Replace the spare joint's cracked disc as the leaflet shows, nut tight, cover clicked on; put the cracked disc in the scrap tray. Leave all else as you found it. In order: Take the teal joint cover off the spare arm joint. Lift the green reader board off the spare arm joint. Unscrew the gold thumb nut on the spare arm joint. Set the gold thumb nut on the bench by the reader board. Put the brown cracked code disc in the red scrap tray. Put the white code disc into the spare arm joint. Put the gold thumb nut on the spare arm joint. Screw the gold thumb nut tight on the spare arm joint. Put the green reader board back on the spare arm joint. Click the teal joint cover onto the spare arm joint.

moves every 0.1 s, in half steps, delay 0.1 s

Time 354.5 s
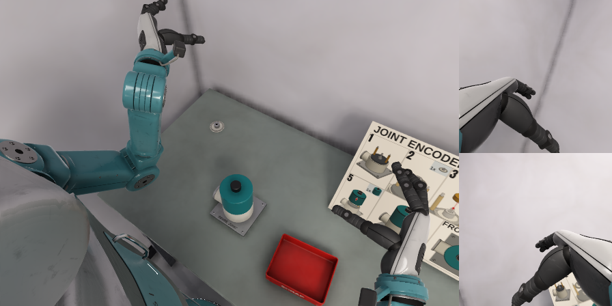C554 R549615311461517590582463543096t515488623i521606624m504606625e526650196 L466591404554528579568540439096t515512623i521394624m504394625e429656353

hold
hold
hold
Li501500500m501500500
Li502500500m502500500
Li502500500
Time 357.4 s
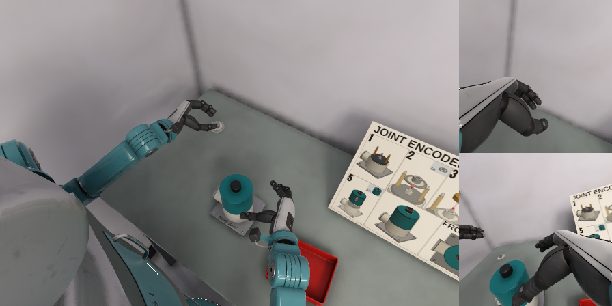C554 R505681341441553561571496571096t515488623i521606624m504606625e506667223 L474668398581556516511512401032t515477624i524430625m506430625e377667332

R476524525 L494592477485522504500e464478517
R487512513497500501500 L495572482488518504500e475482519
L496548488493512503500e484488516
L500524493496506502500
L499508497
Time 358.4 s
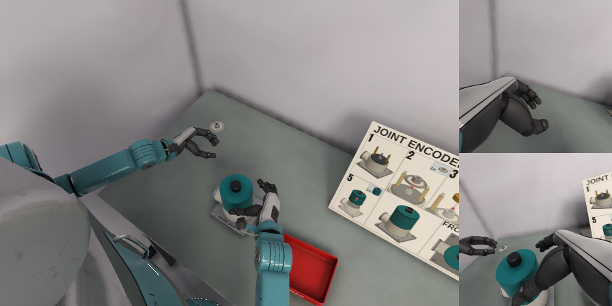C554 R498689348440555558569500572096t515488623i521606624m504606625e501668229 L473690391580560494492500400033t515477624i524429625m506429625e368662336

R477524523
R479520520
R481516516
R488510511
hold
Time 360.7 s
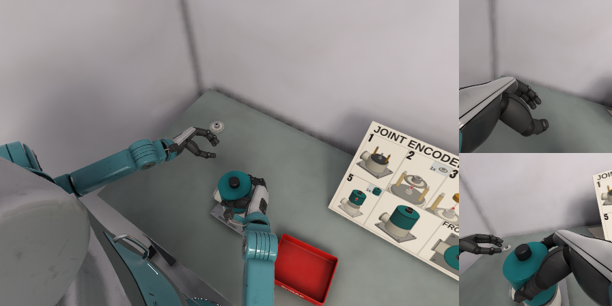C554 R492689353440555558570500572089t514494625i521599626m504596625e496669236 L473690391580560494492500400033t515477624i524429625m506429625e368662336

R500426500
R498428492e525490503 L502498497502500501500
R493448461e533496469 L510494482505506511500
R486470425500498500500e522506433 L519488465507514522500
R481492400e511510406 L525482457510518528500
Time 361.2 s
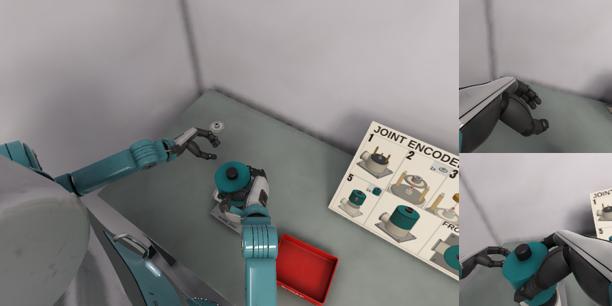C554 R491673348440556558570500572089t514494625i521599626m504596625e500668234 L474690389576564493489501401033t515477624i524429625m506429625e368662336

R479508393e503506393 L526480452513518531500
R476524394500496500500 L527480450512518532500
R478536398 L528482449512520532500
R482558410 L528482449512520532500
R484578424 L528482449512520532500
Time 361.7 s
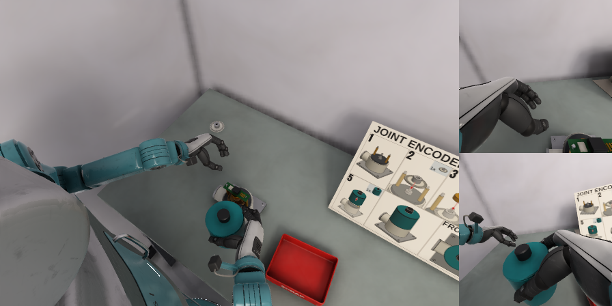C554 R486678321440556557568500573089t514494625i521599626m504596625e500669207 L480686376553584490471506404033t515477624i524429625m506429625e375661344

R489594446499496502500 L528482449512520532500
R494600467 L530484450512518532500
R497592483t504545500i500475503m500483499 L528486452512518532500
R498578492 L526486455512520532500
R499556497 L523490460512520532500
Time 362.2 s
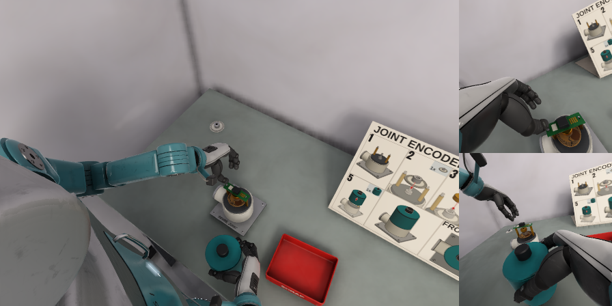C554 R484702310438556556567500574089t514494625i521599626m504596625e497666193 L487682363524597493454505412033t515477624i524429625m506429625e393664350

R500540500 L521494463510518531500
R500526500 L519502469509514526500
R500516500 L515508474506512519500
R500508500 L509508484
L503504492501502503500
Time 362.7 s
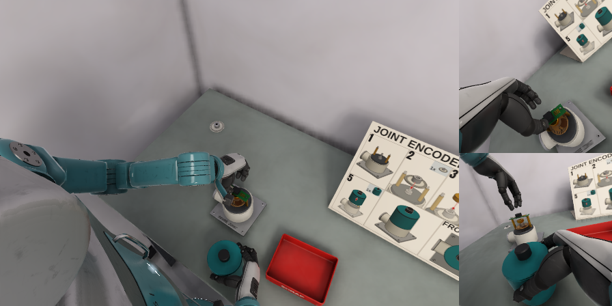C554 R484710310438555556567500574089t516494625i521599626m504596625e498666195 L491682354501600500441500419033t515477624i524429625m506429625e410663351

hold
hold
Rt501534502i499481503m500487500 L499510502
Rt500511502i500494501m500496500 L499518502
Rt500499500i500501500m500501500 L499520502
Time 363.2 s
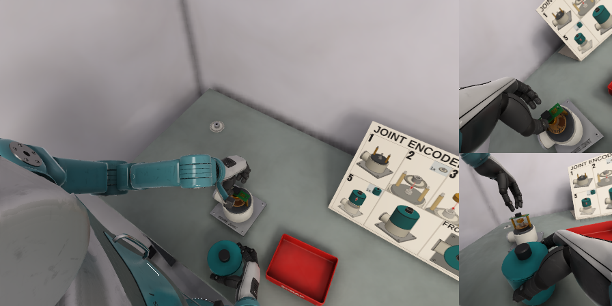C554 R484710310438555556567500574090t516493625i521600626m504596626e498666195 L491684354500600500441500419033t515477624i524429625m506429625e410663351

Rt500499500m500501500 L499518502e492498504
R500500500499500502500t500499500i500501500m500501500 L500516500
Rt501500500m500502500 L500512500
R500498500500500500500t501499500i500499500m500506500 L500512500
R500496500501500498500t500499500i500501500m500508500 L500510500
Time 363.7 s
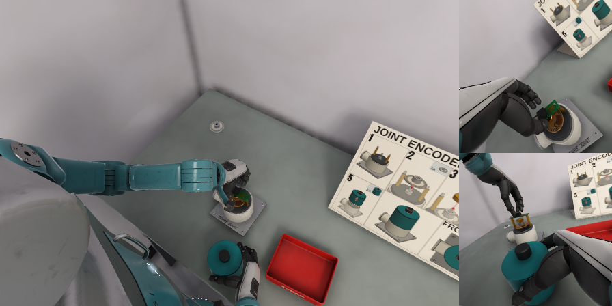C554 R484711310438555556567501574096t516489623i521603625m505599626e498666195 L490688354500600500441500419033t515477624i524429625m506429625e408663351

R500482500i500502499 L500506500
R503468499t499499500i500503499
R504456498
R501448498
R499444502495500497500t500501500
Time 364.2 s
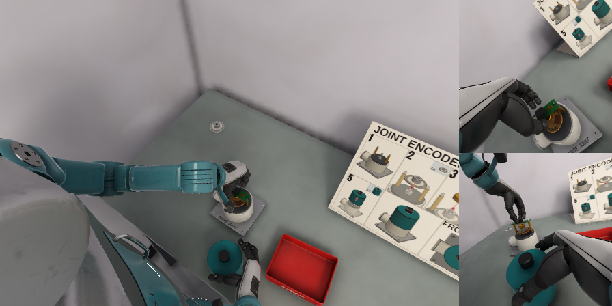C554 R484703309439556556567500574096t515487623i521606624m505606626e498666193 L490689354500600500441500419033t515477624i524429625m506429625e408664350

R498446503493500493500
R498454503494500491500
R498468503495500494500
R499482502
hold
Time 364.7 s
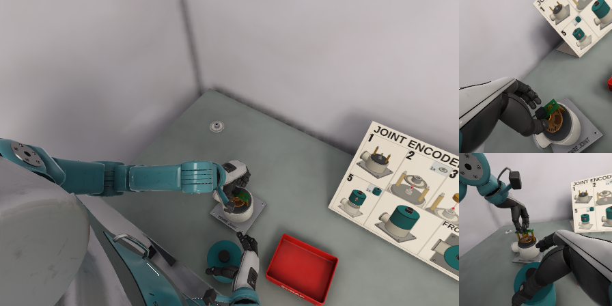C554 R484692310442562553567500574096t515488623i521606624m505606626e495667193 L490689354500600500441500419033t515477624i524429625m506429625e408664350

R500500500
hold
Lt500498500i500502500m500502500
Lt500496500i500504500m500504500
hold
Lt500496500i500504500m500504500
Lt500497500i500504500m500504500
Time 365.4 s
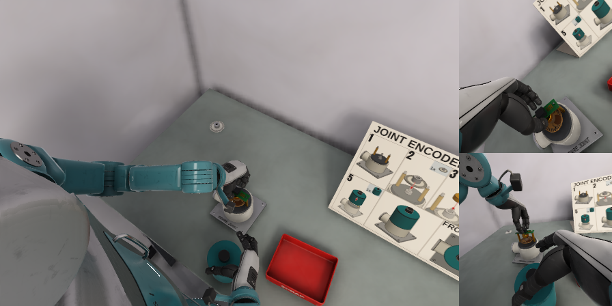C554 R484692310442562553567500574096t515488623i521606624m505606626e495667194 L490689354500600500441500419027t515474624i524432625m506433625e408664350

Lt500497500i500504500m500504500
Lt500497500i500504500m500504500
Lt500497500i500504500m500504500
Lt500497500i500504500m500504500
Lt499497500i500504500m500504500
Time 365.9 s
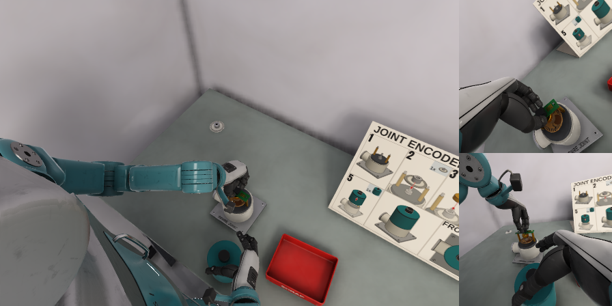C554 R484692310442562553567500574096t515488623i521606624m505606626e495667194 L490689354500600500441500419017t516470624i524438625m506439625e408664350

Lt499496500i500505500m500499500
Lt500497499i500501499m500501499
Lt501489497i499505498m500506498
Lt502481493i498508496m499510496
Lt502480492i498510496m499510495
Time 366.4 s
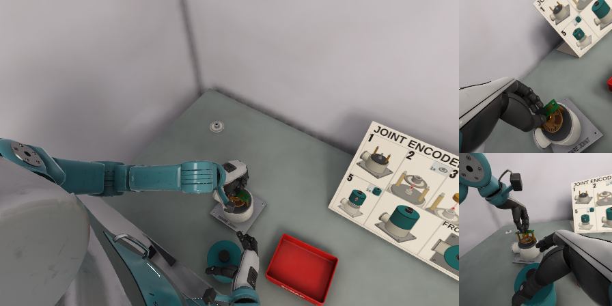C554 R484692310442562553567500574096t515488623i521606624m505606626e495667194 L490689354500600500441500419013t515468624i524440625m507440625e408664350

L500494500t502480492i498511496m499511495
L500484500t502480493
L498472503
L494466513
L480472540
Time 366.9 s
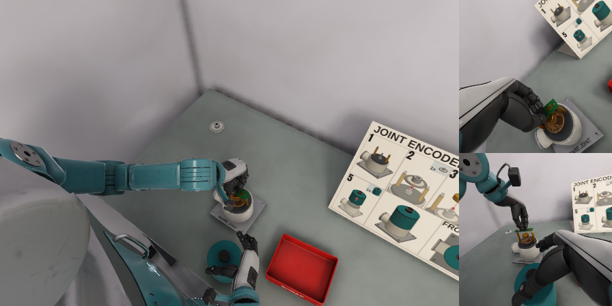C554 R484692310442562553567500574096t515488623i521606624m505606626e495667194 L490686355500600500441500419011t515467624i523441625m506441625e408663351

L467486569
L456500589
L453508594
L453516594e432468536
Re507498500 L455524593
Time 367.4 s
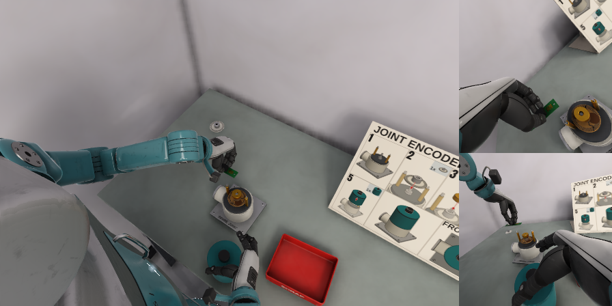C554 R484692310442562553567500574096t515488623i521606624m505606626e495667193 L481683372500600500441500419011t515467624i523441625m506441625e397658359

L458540585
L462556576
L470574562
L477586547
L485592529
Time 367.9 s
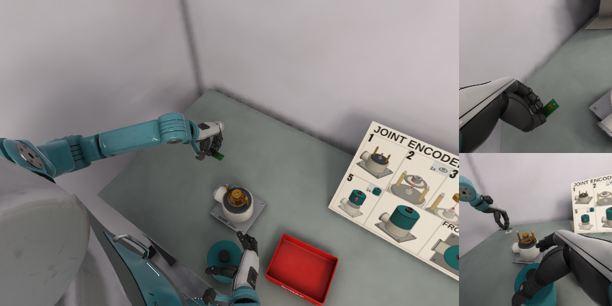C554 R484692310442562553567500574096t515488623i521606624m505606626e496666193 L471695394500600499441500419011t515467624i523441625m506441625e384652363

L491590513
L498574503
L500554500
L501532498
L499518497
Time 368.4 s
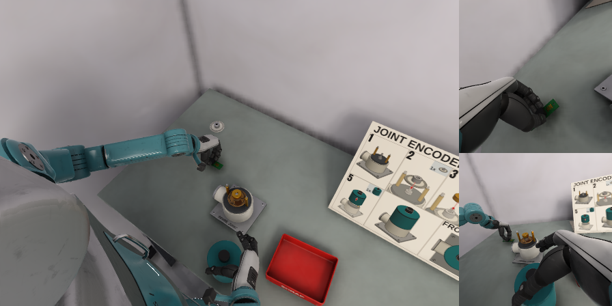C554 R484692310442562553567500574096t515488623i521606624m505606626e496666193 L469716398500600500441500419011t515467624i523441625m506441625e384657358

L500508500
hold
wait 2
Lt501490497i499505499m500505498
L500500500500502500500t500499500i500501500m500501500
Lt500501500i500499500m500499500
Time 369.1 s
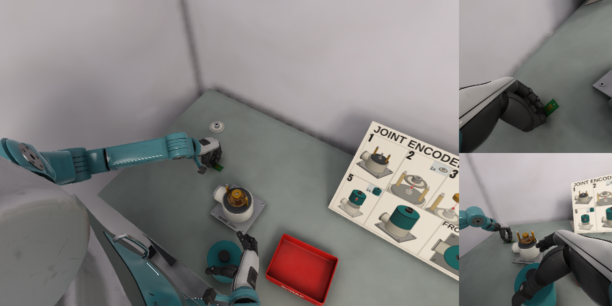C554 R484692310442562553567500574096t515488623i521606624m505606626e496666193 L469718398500600500441500419011t515467624i523441625m506441625e385657357

Lt500501500i500498500m500498500
L500500500t500501500i500498500m500498500
L500498500t500502500i500497500m500497500
L500494500t500508500i500492500m500492500
L500486500500498500500t500507500m500492500
L500472500500500500500
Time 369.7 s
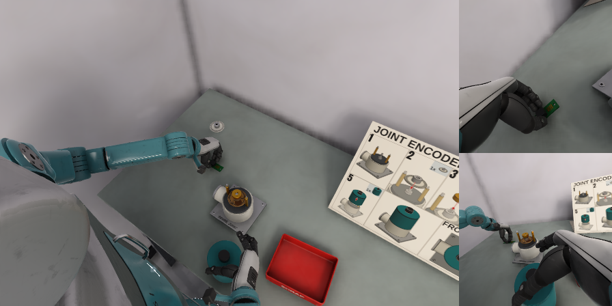C554 R484692310442562553567500574096t515488623i521606624m505606626e496666193 L468717398500600500440500420024t515473624i523434625m506434625e384657357

L501456498500504500500
L503436495500514500500
L507418490500526500500i500499500e479456541
L511410476500534500500
L518414459499536502500
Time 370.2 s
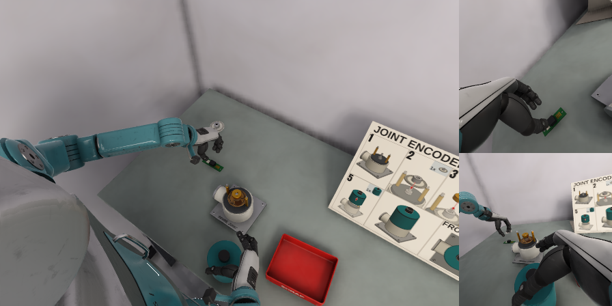C554 R484692310442562553567500574096t515488623i521606624m505606626e496666194 L469701396500600500431501428031t515476624i523430625m506430625e381651363

L528426442499536502500
L536440430499538502500
L542458417498536499500
L545472410498534499500
L546482408500534500500
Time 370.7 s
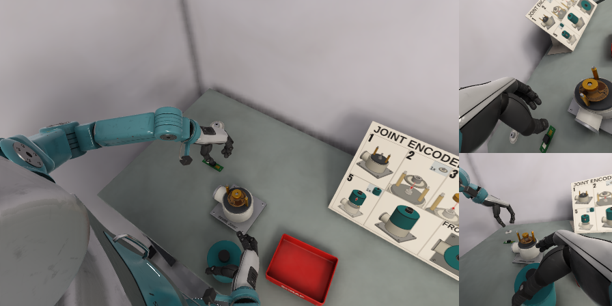C554 R484692310442562553567500574096t515488623i521606624m505606626e496666193 L478685378500600500411500455031t515477624i523430625m506430625e383646369

L544486411500536500500
L540494421498532499500
L535502432497528501500
L525520449499520502500
L515538467500514500500
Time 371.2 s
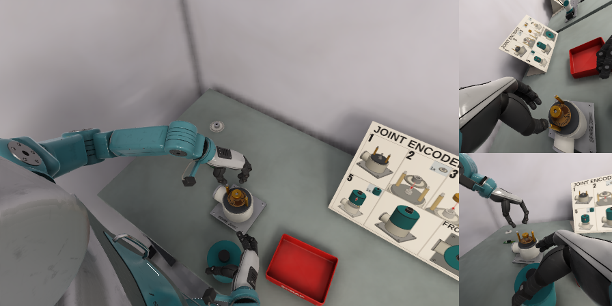C554 R484692310442562553567500574096t515488623i521606624m505606626e496666194 L489684357500600500402500482031t515477624i523430625m506430625e395651367

L507546483
L502546494
L500536500
L499526502
hold
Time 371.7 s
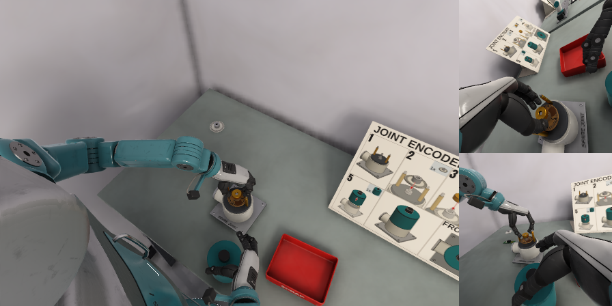C554 R484692310442562553567500574096t515488623i521606624m505606626e496666194 L490694354500600500401500486031t515477624i523430625m506430625e395654363

L500504500
hold
hold
L500500500500506500500t500498500i500503500m500503500
L500500500500512500500t500495500i500505500m500505500
L500498500500512500500m500505500
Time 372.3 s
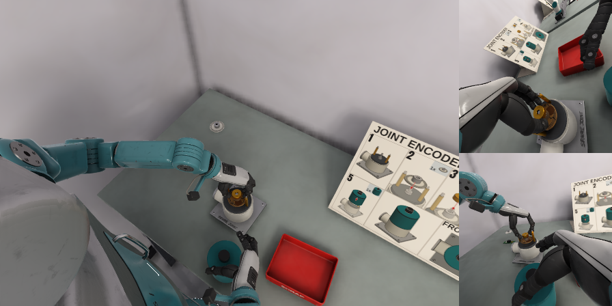C554 R484692310442562553567500574096t515488623i521606624m505606626e496666193 L490695354500600500401500489029t515476624i523432625m506432625e395654363

L500500500500508500500t500496500i500505500m500505500
L502500501500496500500t500499500i500501500m500501500
L500500500500478500500t501491498i500504499m500504499
L500500500500442500500t501482495i499507498m499507497
L500500500500406500500
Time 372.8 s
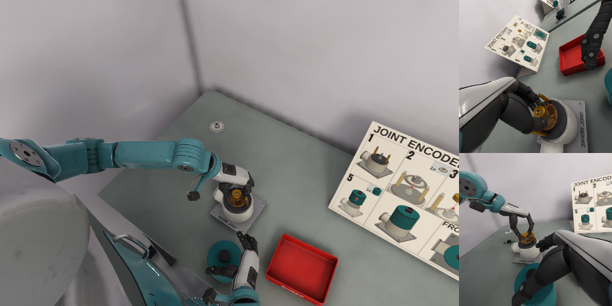C554 R484692310442562553567500574096t515488623i521606624m505606626e496666193 L490695354500600500402500482021t515472624i524436625m507436625e395655363

L502500501500388500500t503481494i499508497m499508496
L502500501500384500500t503479493i499509497m500509496
L502500501502384501500t504477491i498510496m500510495e581538410
L502498501502386501500i498510497
L502498501502392501500t503477492m500509496
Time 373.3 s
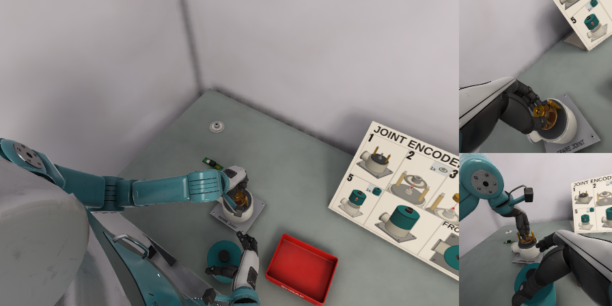C554 R484692310442562553567500574096t515488623i521606624m505606626e496666194 L490696354500600499463499407019t515471624i523437625m506437624e409668341

L503498502503398499500e589498416
L502498501502428501500e566496429
L500498500502468501500
hold
Lt503485496i499506498m499506498
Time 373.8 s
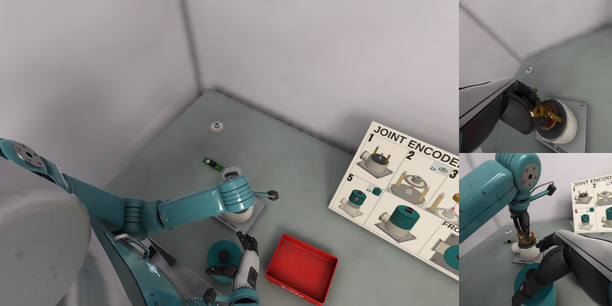C554 R484692310442562553567500574096t515488623i521606624m505606626e496667194 L490695354500600500524500403019t514471624i523437625m506437624e426669323

Lt503486496
Lt501494498i500503499m500503499
Lt499500500i500501500m501500500
L501500503500530500500t500501500i500499500m501499500e475504526
L502500501500576500500t500501500i500498500m500498500e434506561
L500500500500604500500t500501500i500497500m500498500
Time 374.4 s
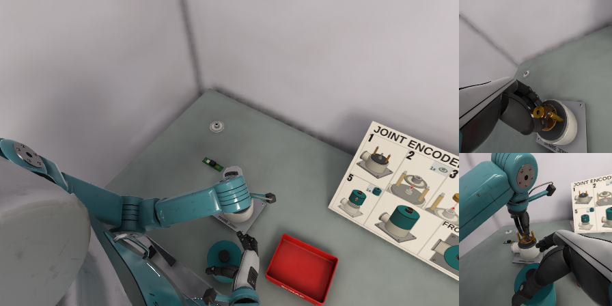C554 R484692310442562553567500574096t515488623i521606624m505606626e496666194 L491695354500600500508500400023t514474624i524436625m507435625e425669325

L498500499499612502500t500503500i500496500m500496500
L502500504500584500500t500509500i500491500m500490500
L510500514498546499500t500515499i500487500m500487500
L515500520498518499500t500511500m500489500
L517500521t500505500
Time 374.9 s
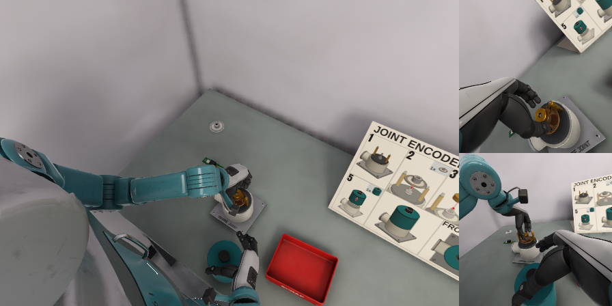C554 R484692310442562553567500574096t515488623i521606624m505606626e496666193 L492695356500600500442500419047t515485624i524424625m507423625e407668342

L520500514
L524500504t501496500
L527500504500500500500t502492500
L528500509t503489500
L521500519t502487500
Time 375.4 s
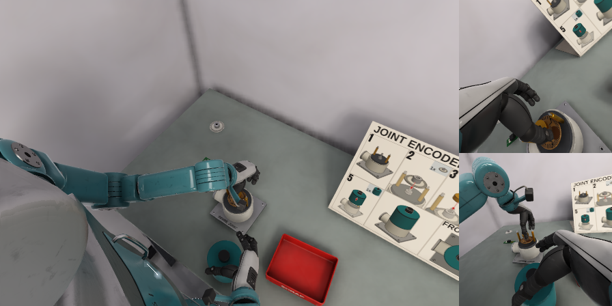C554 R483692310442562553567500574096t515488623i521606624m505606626e496666193 L497695358500600500441499419060t515495624i524420625m507420625e411667343

L510500524t500486500
L497500525t498488500
L486500524t496492500
L478500519t495497500
L474502509t496502500
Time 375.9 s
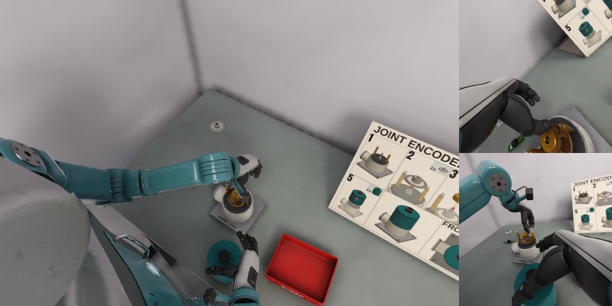C554 R484692310442562553567500574096t515488623i521606624m505606626e496666194 L498695364500600500441500419044t517479624i524420625m507420625e413666345

L474502499t497506500
L474502492t497509500
L480502484t498512501
L487502477t500513501
L500502471t502513501
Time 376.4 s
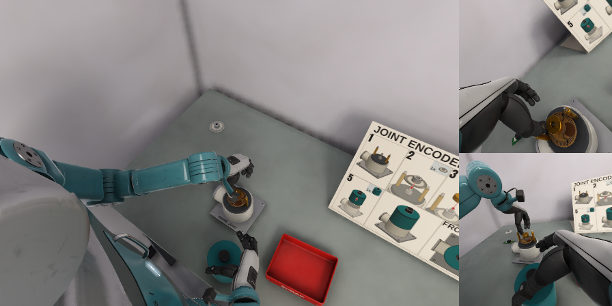C554 R483692310442562553567500574096t515488623i521606624m505606626e496666194 L492695363500600500441500419046t512481624i524420625m507420625e407666345

L514500473t503511500
L524500480t505507500
L528500488t507502500
L528498498t508497501
L527498506t507493501
